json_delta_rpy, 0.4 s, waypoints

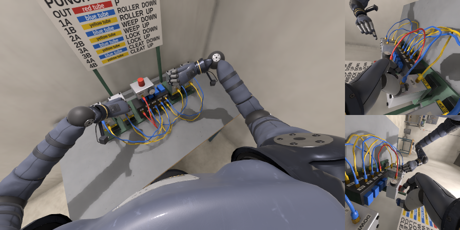R 564 -159 290, 68 53 -50, -61 79 0, 12, tips 15 28 124, 15 66 125, 7 44 75, -10 40 66, -21 39 60. L 505 119 204, 55 10 -83, -18 98 0, 13, tips 15 -27 124, 15 -67 125, 7 -44 74, -10 -40 66, -21 -39 59. Base. Camera 116 -21 700, 50 -16 -85, -30 -95 0

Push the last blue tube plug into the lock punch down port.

{"right": {"position": {"x": -0.2, "y": 0.2, "z": 0.3}, "rotation": {"roll": -0.2, "pitch": 0.1, "yaw": -0.8}, "thumb": {"thumb_x": 0.6, "thumb_y": -0.2, "thumb_z": -0.1}, "index": {"index_x": 0.0, "index_y": 0.2, "index_z": 0.4}, "middle": {"middle_x": 0.0, "middle_y": 0.1, "middle_z": 0.2}, "ring": {"ring_x": 0.0, "ring_y": -0.1, "ring_z": 0.0}, "little": {"little_x": 0.2, "little_y": 0.0, "little_z": 0.0}}, "left": {"position": {"x": -1.6, "y": -0.7, "z": 2.0}, "rotation": {"roll": 0.5, "pitch": -0.7, "yaw": -0.6}, "grip": 0.23, "thumb": {"thumb_x": 0.0, "thumb_y": 9.0, "thumb_z": 0.0}, "index": {"index_x": 0.0, "index_y": -8.0, "index_z": 0.0}, "middle": {"middle_x": -0.1, "middle_y": -0.2, "middle_z": -0.2}, "ring": {"ring_x": -0.1, "ring_y": -0.5, "ring_z": -0.3}, "little": {"little_x": -0.3, "little_y": -0.5, "little_z": -0.5}}, "base": {"forward": 0.1, "left": 0.0, "turn_left": 0.0}}
